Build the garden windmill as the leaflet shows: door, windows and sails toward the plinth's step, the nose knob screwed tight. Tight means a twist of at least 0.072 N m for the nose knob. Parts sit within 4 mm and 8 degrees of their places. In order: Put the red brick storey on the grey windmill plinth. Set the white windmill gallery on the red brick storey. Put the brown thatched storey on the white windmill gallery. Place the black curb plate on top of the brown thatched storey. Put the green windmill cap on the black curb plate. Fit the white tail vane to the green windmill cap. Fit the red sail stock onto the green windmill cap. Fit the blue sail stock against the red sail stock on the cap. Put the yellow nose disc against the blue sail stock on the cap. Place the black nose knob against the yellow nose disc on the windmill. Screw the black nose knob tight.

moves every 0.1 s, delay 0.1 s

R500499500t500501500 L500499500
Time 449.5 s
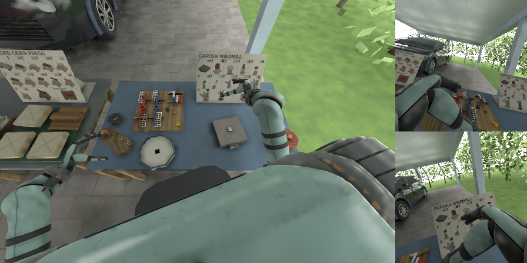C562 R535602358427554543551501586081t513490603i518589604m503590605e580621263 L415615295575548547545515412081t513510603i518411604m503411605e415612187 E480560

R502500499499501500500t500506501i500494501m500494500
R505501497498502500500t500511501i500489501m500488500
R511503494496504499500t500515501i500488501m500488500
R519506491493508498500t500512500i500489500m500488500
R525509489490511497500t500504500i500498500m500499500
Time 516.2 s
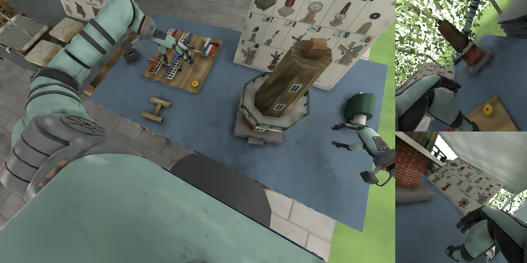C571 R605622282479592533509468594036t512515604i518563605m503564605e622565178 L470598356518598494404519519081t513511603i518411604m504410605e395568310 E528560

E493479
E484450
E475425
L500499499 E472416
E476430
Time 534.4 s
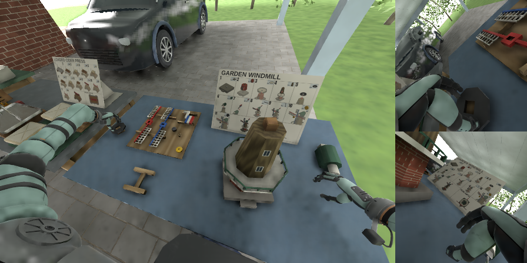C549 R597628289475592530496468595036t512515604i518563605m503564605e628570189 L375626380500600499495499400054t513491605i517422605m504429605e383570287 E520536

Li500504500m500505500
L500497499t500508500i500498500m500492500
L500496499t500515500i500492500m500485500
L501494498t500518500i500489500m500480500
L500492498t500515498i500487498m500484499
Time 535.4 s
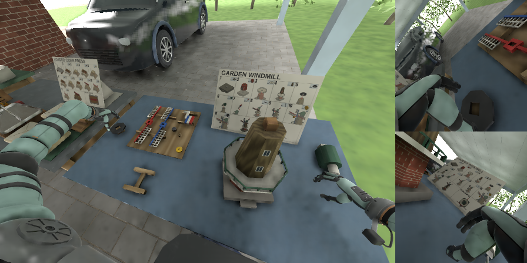C549 R597628289475592530496468595036t512515604i518563605m503564605e628570189 L375621379500600499495499400081t513510603i518410604m504411605e382566285 E520536

L500492499
L500495499
hold
hold
L500502500500499500500
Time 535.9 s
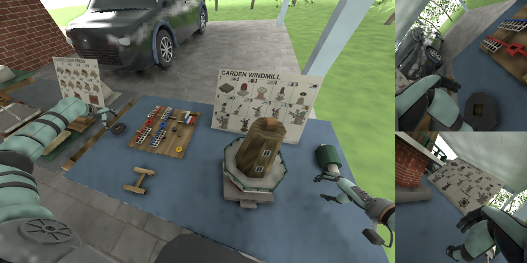C549 R597628289475592530496468595036t512515604i518563605m503564605e628570189 L375617379500600499495499400081t513510603i518411604m504411605e381565285 E520536

L500508501500498500500
L499515502500498500500
L499520502500498500500
L499521501
L500519500
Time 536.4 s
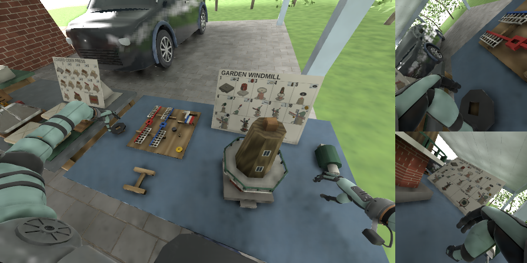C549 R597628289475592530496468595036t512515604i518563605m503564605e628570189 L375624380501600498498498400081t513510603i518411604m504411605e384569287 E520536

L501513499
L500506499500499500500
L500501499
hold
hold
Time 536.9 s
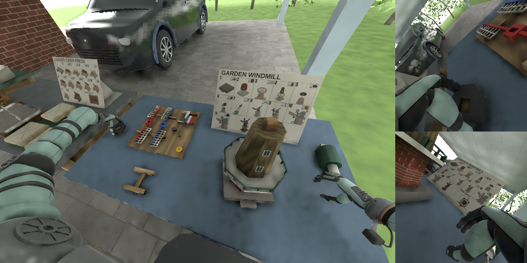C549 R597628289475592530496468595036t512515604i518563605m503564605e628570189 L375631381501600498499498400081t513510603i518411604m504411605e386573288 E520536

Lt500490501i500505501m500505499
Lm500505499
Li500505501m500505500
Lt500497501i500502501m500501501
Lt500493501i500506502m500504501
Lt500487501i500510502m500506500
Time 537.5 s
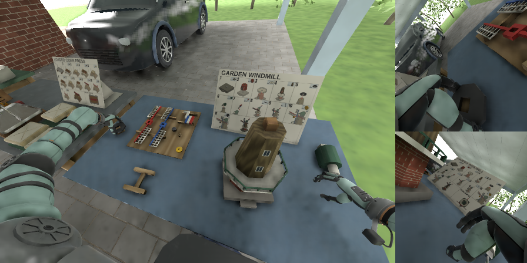C549 R597628289475592530496468595036t512515604i518563605m503564605e628570189 L375631381501600498499498400078t513504604i517413605m504414605e386573288 E520536

Lt500483501i500512502m500507500
hold
L501497499
L501495499
L500492499
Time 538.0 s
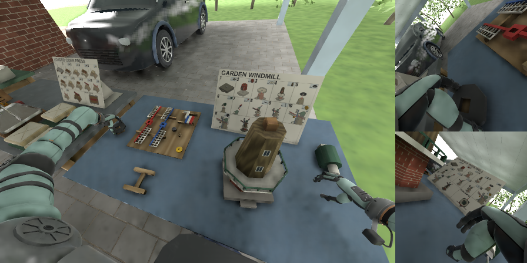C549 R597628289475592530496468595036t512515604i518563605m503564605e628570189 L375630381501600498499498400076t513503604i518416605m504415605e386573288 E520536

L501489499
L501487498
L500486498
L500487499
L500490499
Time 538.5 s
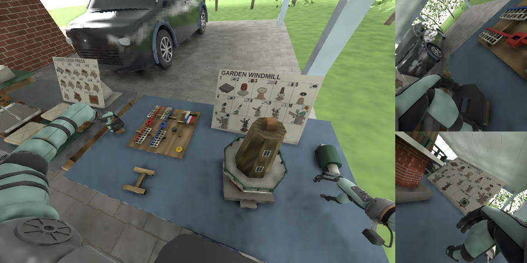C549 R597628289475592530496468595036t512515604i518563605m503564605e628570189 L375625381501600498499498400076t513503604i518416605m504415605e384570288 E520536

L500493499
hold
hold
hold
L505496497501501500500
L511493496501502500500
